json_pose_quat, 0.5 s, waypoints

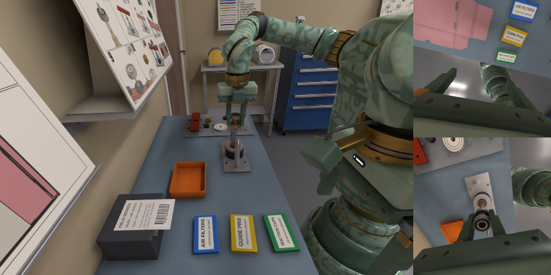R 446 -126 142, 0 0 -100, -100 2 0, 31. L 347 272 188, 0 0 -100, 0 -100 0, 110. Base. Camera 531 438 434, 2 -85 -53, -100 1 -4
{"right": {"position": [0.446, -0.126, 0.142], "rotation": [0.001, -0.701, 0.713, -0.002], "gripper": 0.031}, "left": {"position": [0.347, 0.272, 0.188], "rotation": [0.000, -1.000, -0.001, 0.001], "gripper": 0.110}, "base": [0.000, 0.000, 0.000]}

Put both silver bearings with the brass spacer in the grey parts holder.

{"right": {"position": [0.452, -0.179, 0.170], "rotation": [0.000, -0.701, 0.713, -0.002], "gripper": 0.021}, "left": {"position": [0.346, 0.272, 0.188], "rotation": [0.000, -1.000, -0.001, 0.000]}}
